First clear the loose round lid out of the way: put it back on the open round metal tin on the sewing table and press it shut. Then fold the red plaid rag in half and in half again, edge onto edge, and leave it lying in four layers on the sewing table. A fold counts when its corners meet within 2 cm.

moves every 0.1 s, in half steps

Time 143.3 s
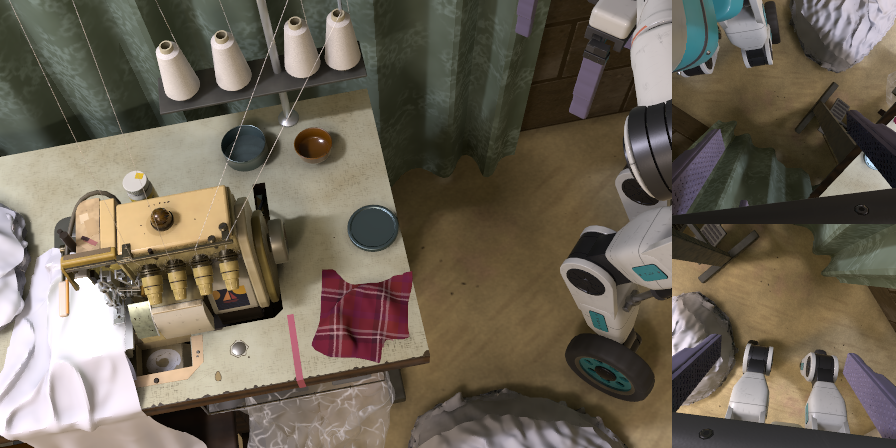C562 R568735471500600500557500582128e613676530 L578713415500600500443500418128e569642341

hold
L486506489500490500500
L467516473502474500497
L455524462504466501500
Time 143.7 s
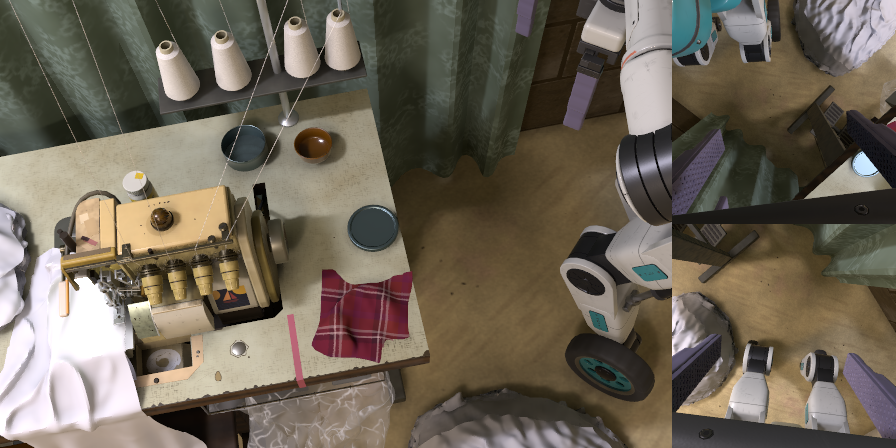C562 R568735471500600500557500582128e613676530 L575715413500600501451501413128e568647337

L451526461502464500495
L451524463502464502500
L449522463502462502500
L448524465502462502500
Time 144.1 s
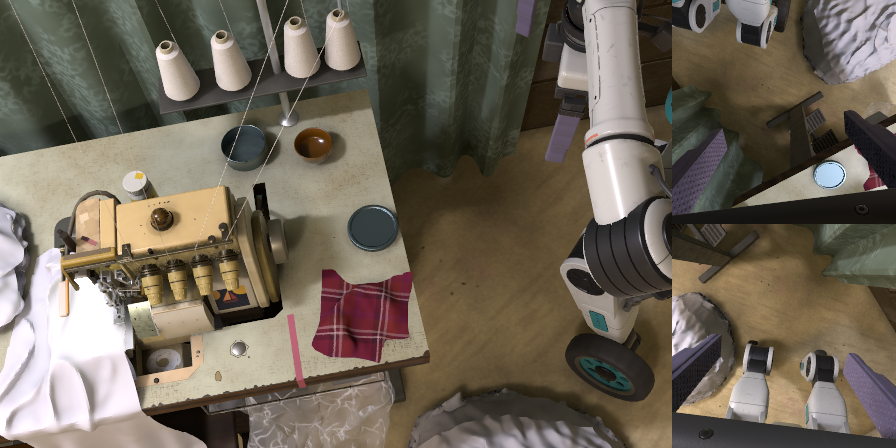C562 R568735471500600500557500582128e614676530 L562721404500600504480504402123e564668328

L450526467500462502497
L455524472500464502500
L458522477502466502500
L459522479502468502500e497576505
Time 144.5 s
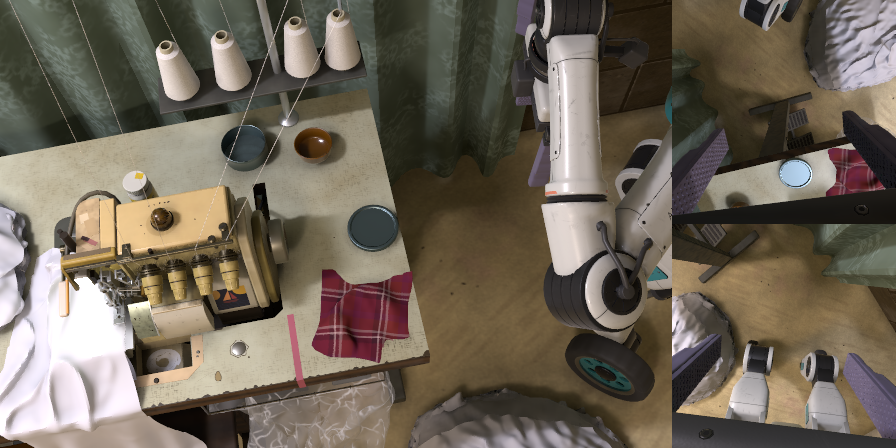C562 R568735471500600500557500582128e614676530 L553726398498600506506506400120e558694329

L465518482504470501500e516540493
L472514486506472499500e524530485
L472516488510470500500e527534487
L468518487510466500500e527538489
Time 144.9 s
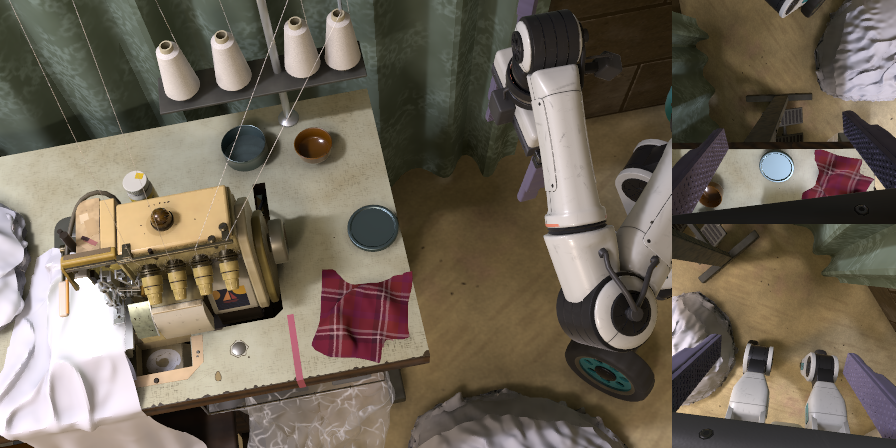C562 R568735471500600500557500582128e613676530 L546730395497599511529512405120e563703327

L470518490510466500500e527532489
L469518493511466498497e527522487
L468518495511464498497e528514485
L468518495510464500500e528510485
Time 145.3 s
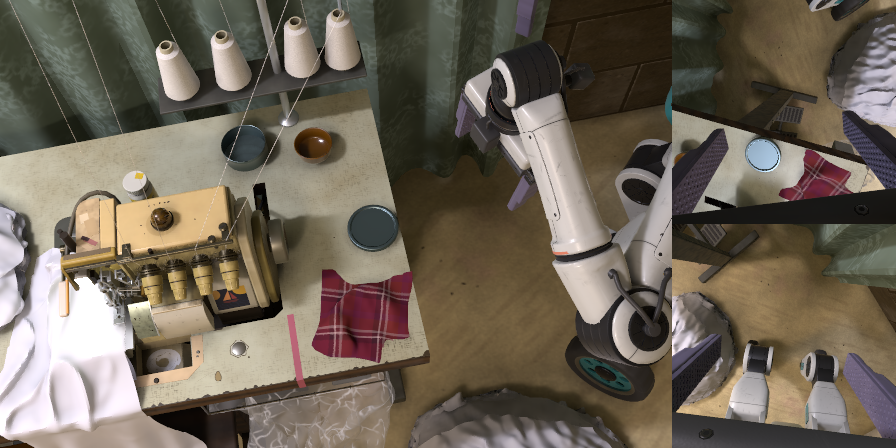C562 R568735471500600500557500582128e613676530 L539734394495598519554518418118e569708324

L468518495510466500500e525508489
L470520498513466499500e526516491
L470520498513466499500e524520495
L470520498513466499500
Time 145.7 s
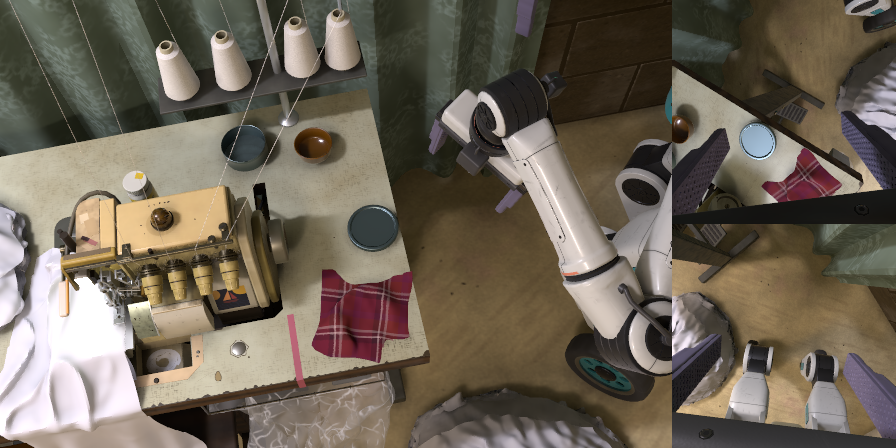C562 R568735471500600500557500582128e613676530 L532739393490596525573524436117e574711322

L471520500511464498500
L471520502510464500500
L471520502512466501500
L471522502513466499500
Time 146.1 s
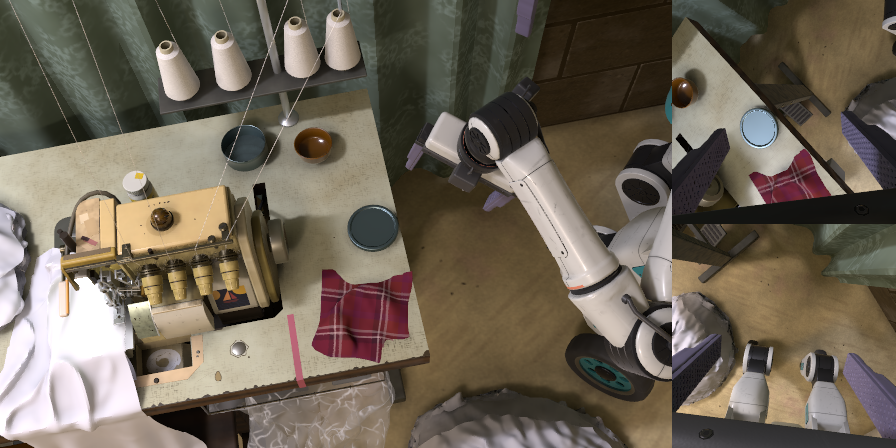C562 R568735471500600500557500582128e613676530 L526743393484594531588528461117e578716322

L473522502515466499500
L475522503516468499500
L475522503518470500500
L475520503518470500500
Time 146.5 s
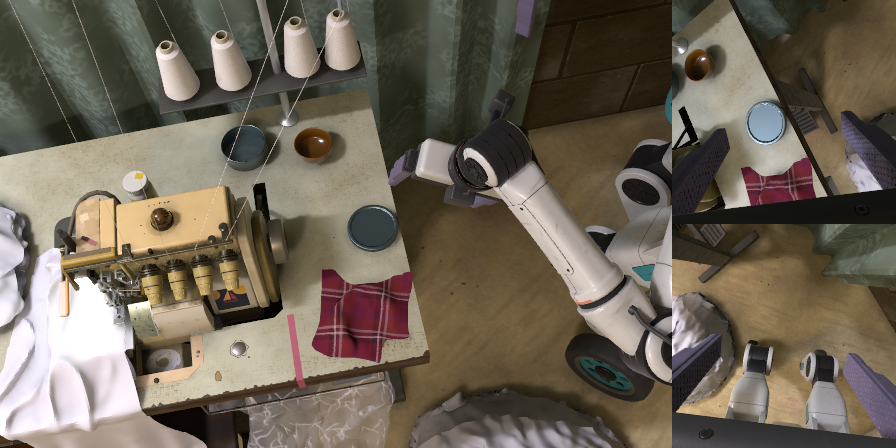C562 R568735471500600500557500582128e613676530 L520748394477590538595530487117e583722323

L477520503520470500500
L476520505520470500497
L476522505520470500500
L476522505520470500500
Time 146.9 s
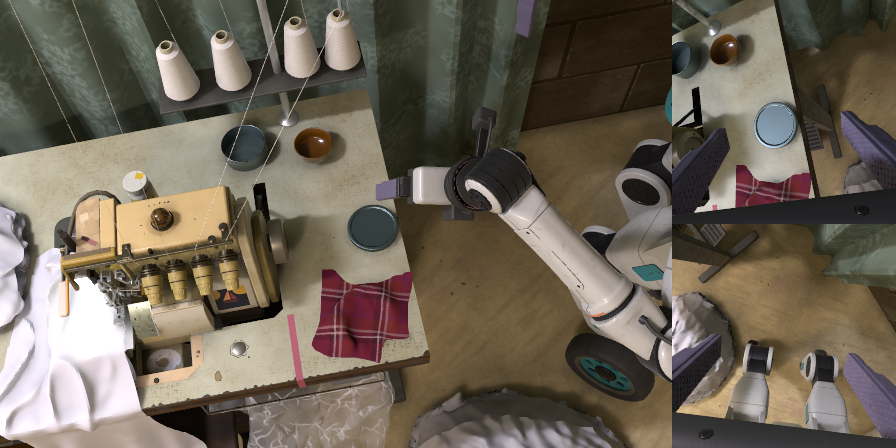C562 R568735471500600500557500582128e613676530 L515753395468583545595529514117e590729325

L476522505522470501500e534530511
L478522508522470501500e534530513
L478524508521470498500e531534519
L478522508520470500500
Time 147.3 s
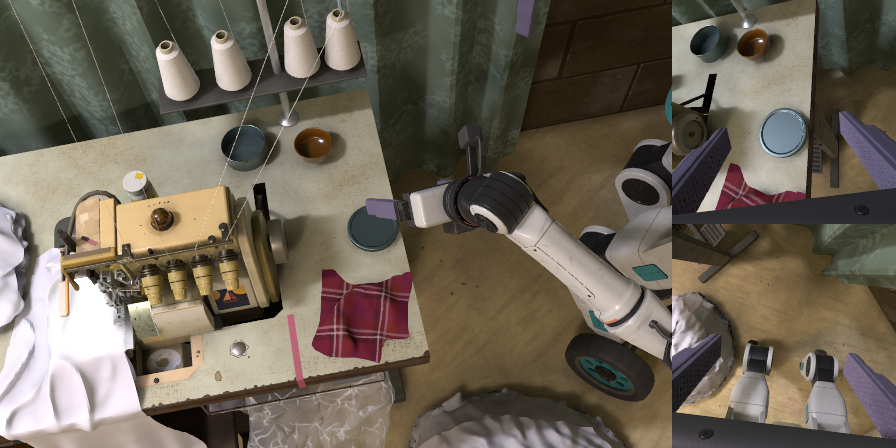C562 R568735471500600500557500582128e613676530 L509758397457576549588524540114e597736328

L478522508520470500500
L478522508520470500500
L478524508520470500500
L478524506520470500500
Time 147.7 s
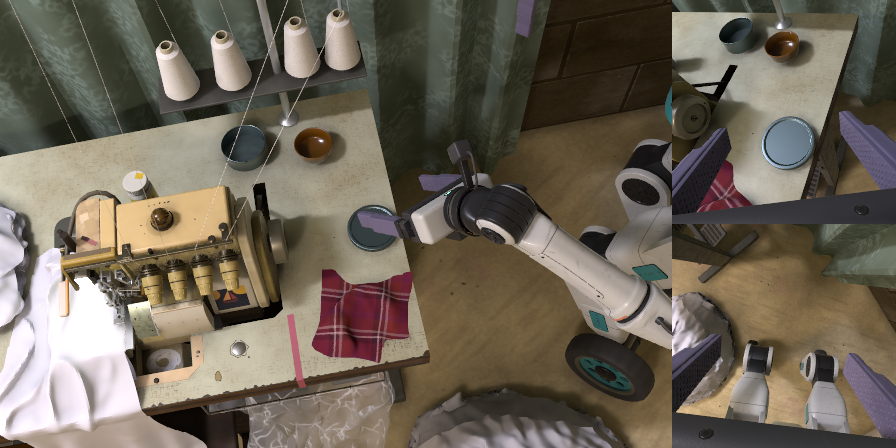C562 R568735471500600500557500582128e613676530 L504763398446568549576516562114e603744334

L478524506521470498500
L478522508523470499497
L478524508520470500500
L478522508520470500500
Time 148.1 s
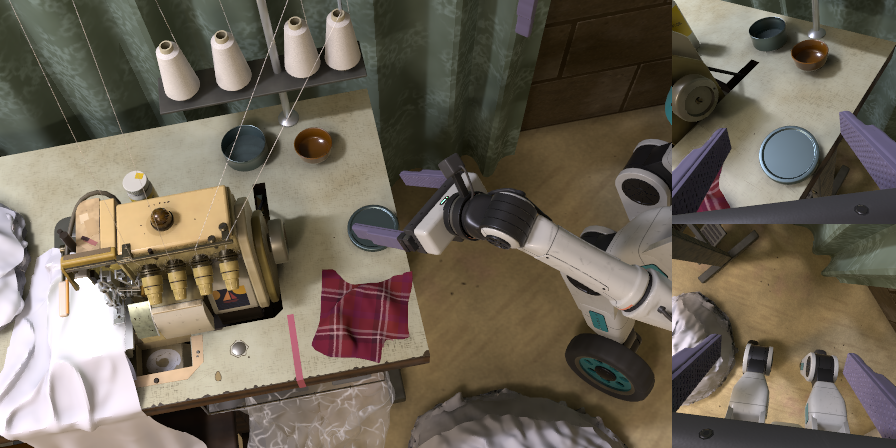C562 R568735471500600500557500582128e613676530 L500768400435561546560503580111e609752344

L487514505514480501497
L496506501
L500502500500498500500
hold
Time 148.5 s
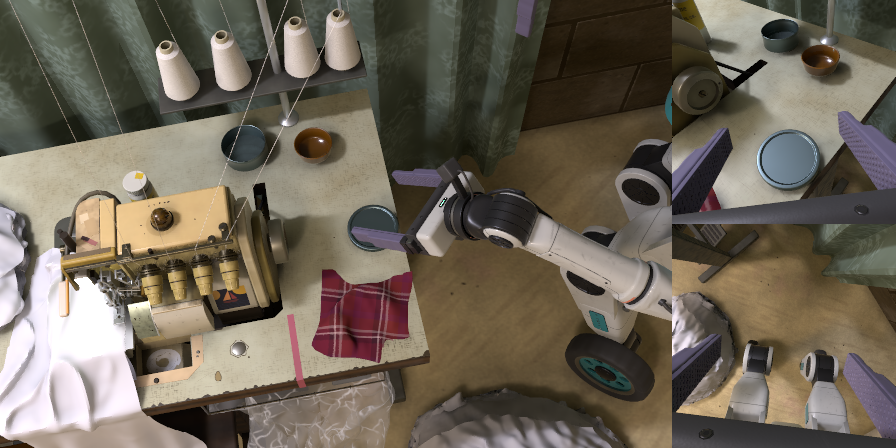C562 R568735471500600500557500582128e613676530 L498770400432559544555500584111e612755349

L500500500
hold
hold
L487540503500500500497
L476578509
